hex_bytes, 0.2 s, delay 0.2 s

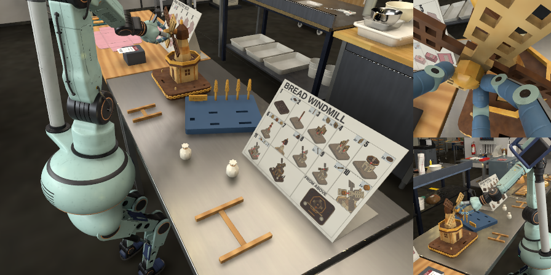R -187 432 1310, 53 44 73, 27 72 -63, 20, tips 0 -41 146, 6 2 148, -6 2 148. Base. Camera 690, 0 61 79, 100 0 0

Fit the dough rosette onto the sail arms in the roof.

800800800800800800F6F800800800800800800800800800800800800
